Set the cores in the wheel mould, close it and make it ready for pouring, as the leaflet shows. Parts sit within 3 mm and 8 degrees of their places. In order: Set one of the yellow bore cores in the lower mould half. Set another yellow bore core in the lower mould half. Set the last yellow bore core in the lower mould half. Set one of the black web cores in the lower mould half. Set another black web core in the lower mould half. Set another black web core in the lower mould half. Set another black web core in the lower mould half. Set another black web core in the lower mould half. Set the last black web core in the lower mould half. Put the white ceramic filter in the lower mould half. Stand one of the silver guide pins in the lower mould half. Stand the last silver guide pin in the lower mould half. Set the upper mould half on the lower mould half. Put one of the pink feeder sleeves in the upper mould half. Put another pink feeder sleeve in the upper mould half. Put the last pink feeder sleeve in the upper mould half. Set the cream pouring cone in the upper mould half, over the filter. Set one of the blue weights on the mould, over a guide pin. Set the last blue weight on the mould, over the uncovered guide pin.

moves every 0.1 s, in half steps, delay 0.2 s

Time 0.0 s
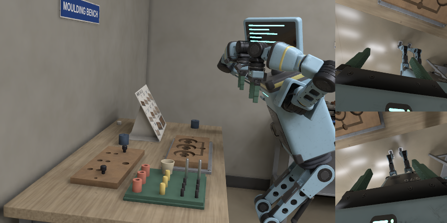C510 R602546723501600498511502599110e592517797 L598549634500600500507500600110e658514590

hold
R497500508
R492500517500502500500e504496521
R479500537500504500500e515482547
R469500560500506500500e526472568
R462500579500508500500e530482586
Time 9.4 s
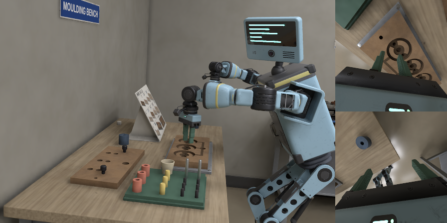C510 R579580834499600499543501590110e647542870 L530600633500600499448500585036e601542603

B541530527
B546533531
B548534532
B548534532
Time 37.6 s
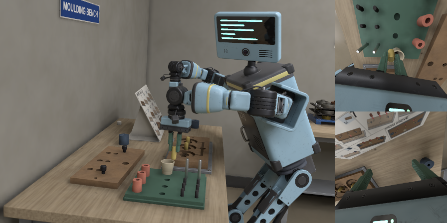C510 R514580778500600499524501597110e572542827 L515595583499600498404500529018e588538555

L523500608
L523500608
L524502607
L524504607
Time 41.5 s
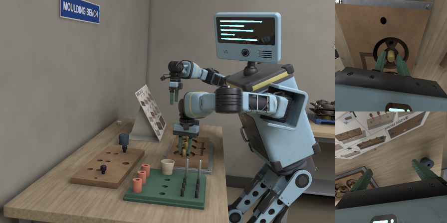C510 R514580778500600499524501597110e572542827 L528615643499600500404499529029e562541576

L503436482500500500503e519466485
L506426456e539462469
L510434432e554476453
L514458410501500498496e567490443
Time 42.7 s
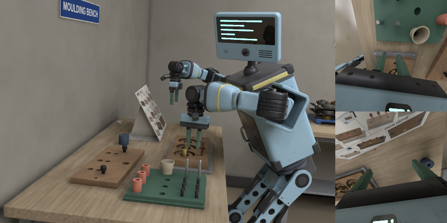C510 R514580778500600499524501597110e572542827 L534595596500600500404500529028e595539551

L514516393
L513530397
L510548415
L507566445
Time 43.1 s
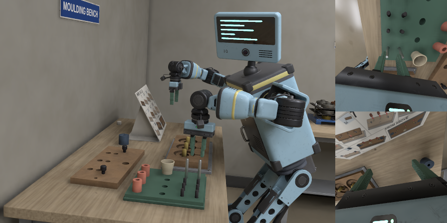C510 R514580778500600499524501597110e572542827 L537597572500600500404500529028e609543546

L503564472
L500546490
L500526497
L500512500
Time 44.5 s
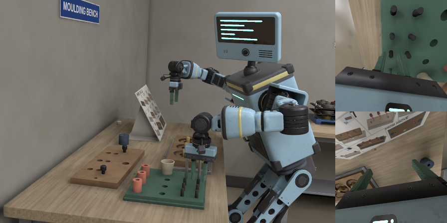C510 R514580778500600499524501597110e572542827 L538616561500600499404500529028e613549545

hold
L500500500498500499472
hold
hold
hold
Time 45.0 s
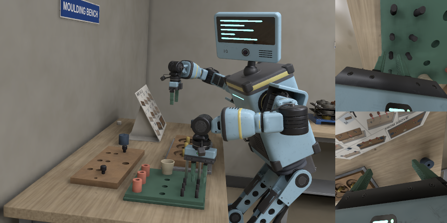C510 R514580778500600499524501597110e572542827 L538617561500600499404501529024e613549545

hold
hold
L500488500e498490499
L500472500
L500452503
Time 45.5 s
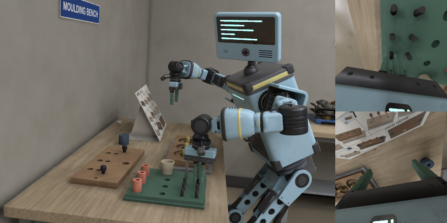C510 R514580778500600499524501597110e572542827 L538617561500600498404501529011e613549545

L501434506
L499414514
L501406531
L501414558
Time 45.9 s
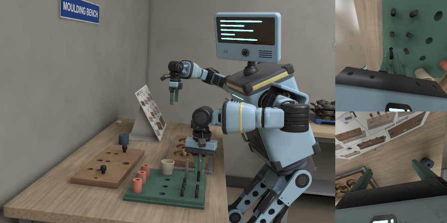C510 R514580778500600499524501597110e572542827 L538608561500600498404501529011e614547545

L498432582501500498500e470468510
L497460599
L497480609
L498494612
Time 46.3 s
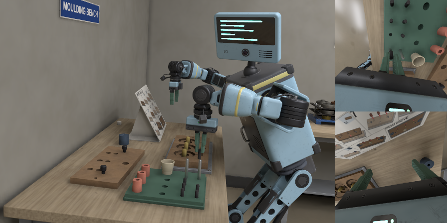C510 R514580778500600499524501597110e572542827 L538590573500600498404501529011e610542546

L498498612e443476522
L496500613e438468528
L496500613
L498500612
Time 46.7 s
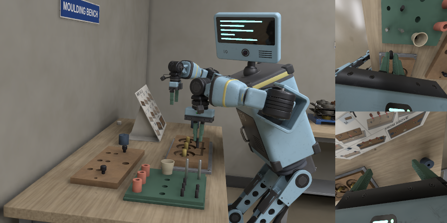C510 R514580778500600499524501597110e572542827 L538587597500600499404501529011e599537550

L498500612502500501500
L498500612e426472557
L496500613e426472564
L496500613e427474572
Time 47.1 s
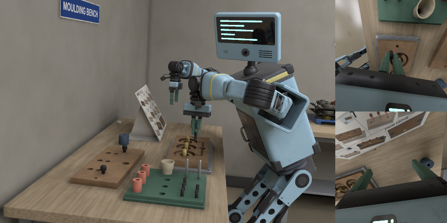C510 R514580778500600499524501597110e572542827 L537587621500600499404500529011e583531559

L498500612e429480579
L496500610e436480584
L496500613
L498500612
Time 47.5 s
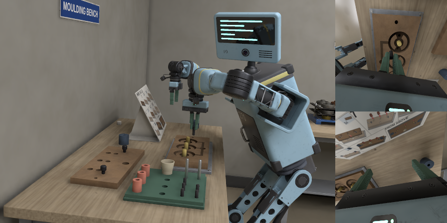C510 R514580778500600499524501597110e572542827 L537587646500600499404500529011e567525575

L496500613
L496500613
L498502612e467494603
L496510610e474494606
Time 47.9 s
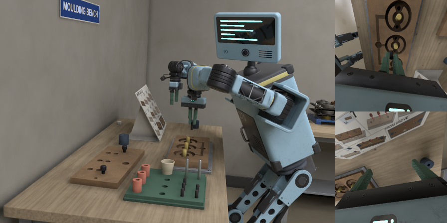C510 R514580778500600499524501597110e572542827 L536587670500600499404500529011e555522596

L497522606e477510606
L497548593e478530594
L497572573e482540572
L496582545
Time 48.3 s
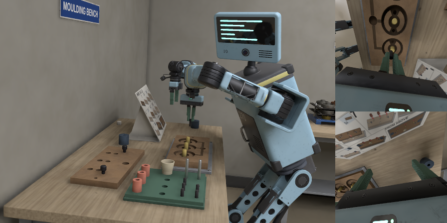C510 R514580778500600499524501597110e572542827 L536589694500600499404500529011e548523619

L497578520
L496560505
L498538499
L500518497
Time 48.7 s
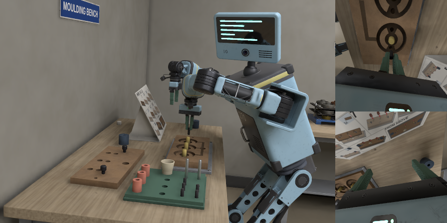C510 R514580779500600499524501597110e572542827 L535605706500600500404500529010e545532631

L501506498499500502500
hold
hold
hold
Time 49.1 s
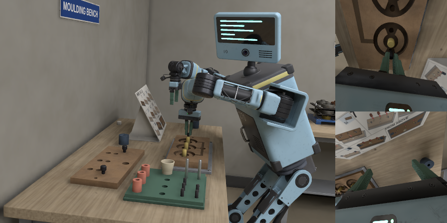C510 R514580778500600499524501597110e572542827 L535611705499600500404499529010e545534631

L500502500
L502506501
L503510500
L503510500
L500510500
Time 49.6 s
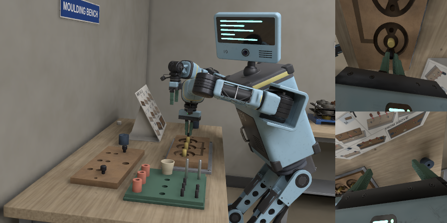C510 R514580778500600499524501597110e572542827 L535611705499600500404499529010e544534632

L500510500
L500510500
L500510500
L500512500
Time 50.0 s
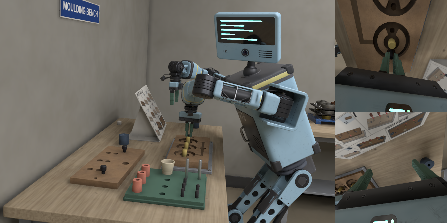C510 R514580778500600499524501597110e572542827 L536614705499600500404499529010e544536632

L500512500
L500510500
L500508500
L500506500
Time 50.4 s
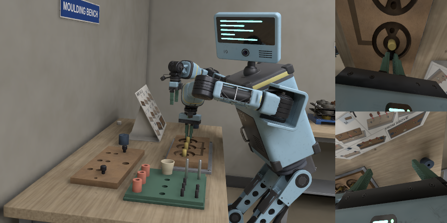C510 R514580778500600499524501597110e572542827 L536616706499600500404499529010e544537632

hold
hold
L500502500500500500514
L500502500500500500511
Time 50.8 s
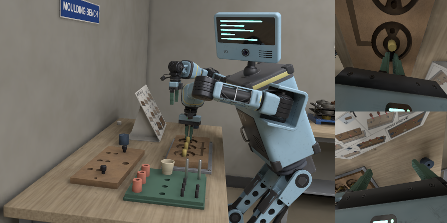C510 R514580778500600499524501597110e572542827 L536617705499600500404499529010e544538632

hold
hold
L500492500
L500482500
L500462497
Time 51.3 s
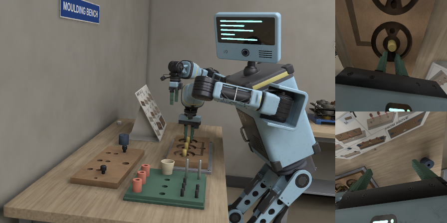C510 R514580778500600499524501597110e572542827 L536617705499600500404499529021e544538632

L500442493
L500428477500500500507
L498424450e513452447
L496434424e517456422
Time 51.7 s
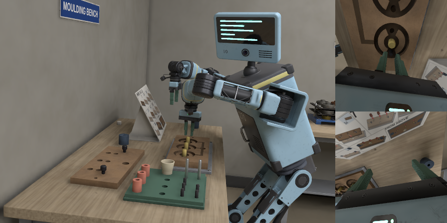C510 R514580778500600499524501597110e572542827 L536609705499600500404499529021e545534630

L495456405e519472406
L493478394e522488399
L494492390e527498399
L495500388e533502402
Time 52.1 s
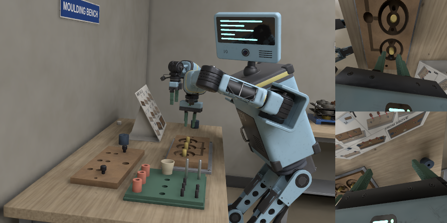C510 R514580778500600499524501597110e572542827 L535596690499600500404499529028e548525615

L492498388e540502402
L492500388e545510406
L494502390e549514409
L494502390e556512414
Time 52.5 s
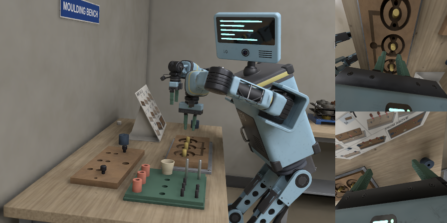C510 R514580778500600499524501597110e572542827 L533595666499600500404499529028e555525593

L492500388e561510421
L494502390e563518425
L493498391e564518433
L491500390e565514441
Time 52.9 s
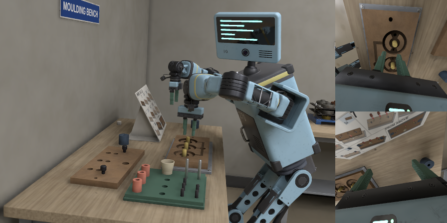C510 R514580778500600499524501597110e572542827 L532595642499600500404499529028e567528573

L492502388
L494498390
L492500388
L491500390
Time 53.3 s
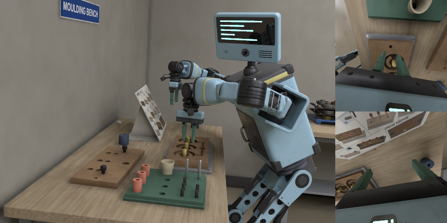C510 R514580778500600499524501597110e572542827 L530595618499600499404499529028e581532560

L491500390e551516473
L493502391e547510478
L494504390500500500500
L492514393
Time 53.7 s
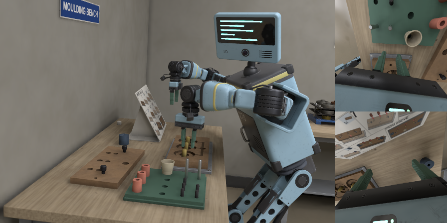C510 R514580778500600499524501597110e572542827 L528595593499600499404500529028e594537552

L492532398
L493548417
L496564446
L498564473
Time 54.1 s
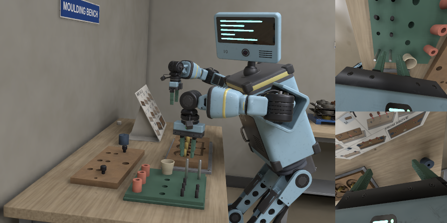C510 R514580778500600499524501597110e572542827 L527598570500600500404500529028e601541549

L499546489e498506499
L500526497
hold
hold
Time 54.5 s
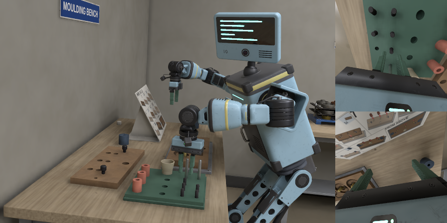C510 R514580778500600499524501597110e572542827 L526611562500600499404500529028e602545548

L500500500500498500500
hold
hold
hold
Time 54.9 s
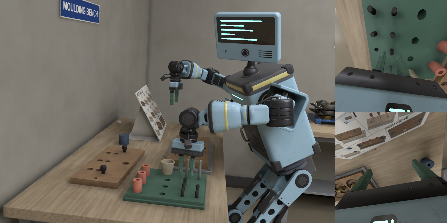C510 R514580778500600499524501597110e572542827 L526612562500600499404500529028e602545548

L497510500
L497520500
L497526500
L500524500
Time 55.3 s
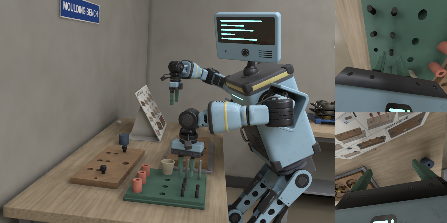C510 R514580778500600499524501597110e572542827 L526613562500600499404500528028e601545548

L500514500
hold
L500502500
L500500500500500500472
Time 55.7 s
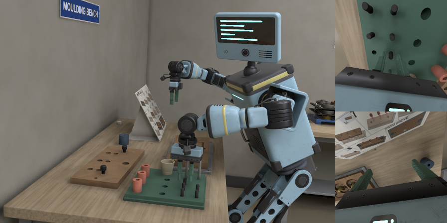C510 R514580778500600499524501597110e572542827 L526617562500600499404500528028e600546548

L500500500
hold
hold
hold
hold
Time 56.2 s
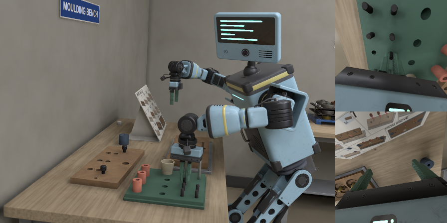C510 R514580778500600499524501597110e572542827 L526617562500600499404500528011e600546548

L500488500
L500474500
L499454502
L502436504
L502418514
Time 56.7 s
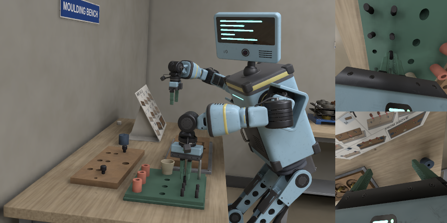C510 R514580778500600499524501597110e572542827 L526615562500600499404500528011e601546548

L501406528e499470504
L504414554e491464508
L504430576
L507456593
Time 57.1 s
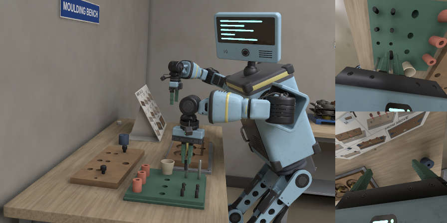C510 R514580778500600499524501597110e572542827 L526598565499600499404500528011e602541549

L505476605
L507494609501502498500
L509498610e457478523
L507500609e454474528
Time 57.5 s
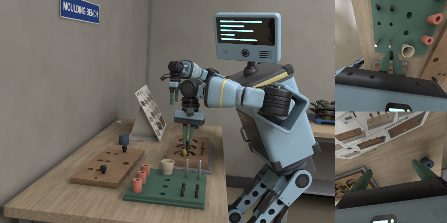C510 R514580778500600499524501597110e572542827 L527587585499600499404500528011e597536551

L506500610
L506502610
L506500610
L507500609e441476551
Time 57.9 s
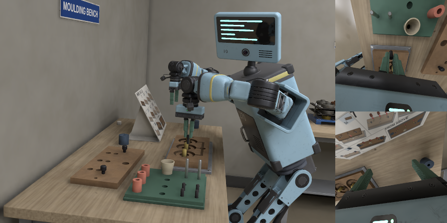C510 R514580778500600499524501597110e572542827 L529587608500600499404500529011e587531557

L509500610e438474561
L509498610e439476567
L506500610e441478571
L504500609
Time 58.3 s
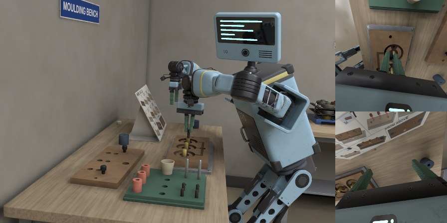C510 R514580778500600499524501597110e572542827 L530587632500600499404500529011e573526568

L507500609500500500500
L507500609
L507502609e455490592
L506512608e461492594
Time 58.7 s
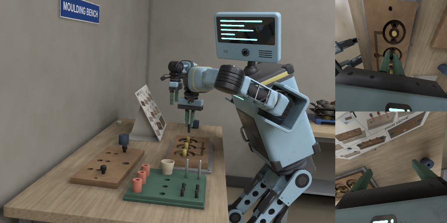C510 R514580778500600499524501597110e572542827 L532587656500600499404500529011e561522585

L505526602
L503552588
L502572570
L501580541
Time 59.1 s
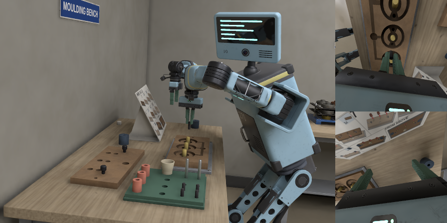C510 R514580779500600499524501597110e572542827 L534590680500600499404500529011e552521606

L499574517
L499556504
L500536500
L501516498
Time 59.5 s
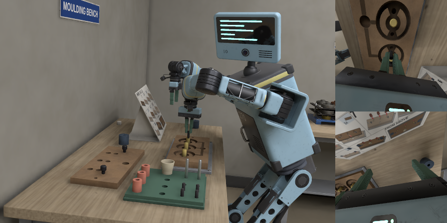C510 R514580779500600499524501597110e572542827 L534606690500600499404500529011e546530616

L501506498
L498500499
hold
hold
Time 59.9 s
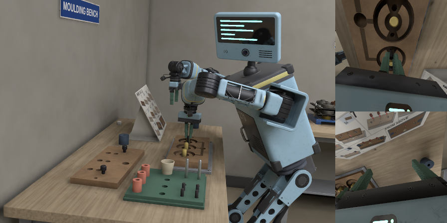C510 R514580778500600499524501597110e572542827 L534611690500600500404500529011e546532617

hold
L500502500
L497506500
L496508499
L497510500e499496504
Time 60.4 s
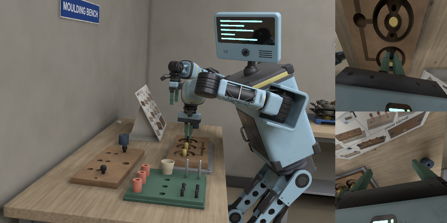C510 R514580778500600499524501597110e572542827 L534611690500600500404500529011e546533617

L498510499e499496504
L500510500e499502502
L500510500e499508502
L500510500
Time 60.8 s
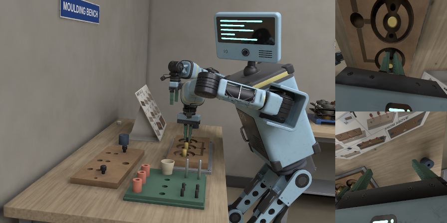C510 R514580779500600499524501597110e572542827 L533613690500600500404500529011e545533617

L500510500
L500512500
L500510500499500502500
L500510500
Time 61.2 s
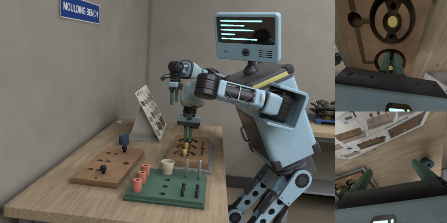C510 R514580778500600499524501597110e572542827 L534615690500600500404500529011e545534618

L498508499
hold
hold
L498500499500500500515
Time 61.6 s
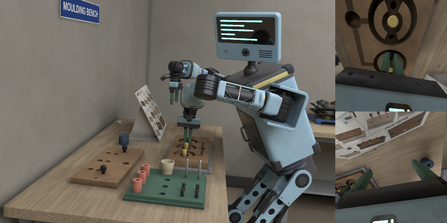C510 R514580779500600499524501597110e572542827 L534617690499600499404499529011e545535618

L498500499500500500511
hold
hold
L502498501
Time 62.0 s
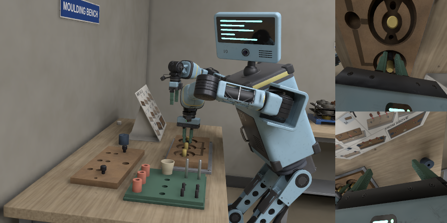C510 R514580778500600499524501597110e572542827 L533617690499600499404500529022e545535618

L502488501
L502474501
L501454496
L501436488500500500507
L501424466
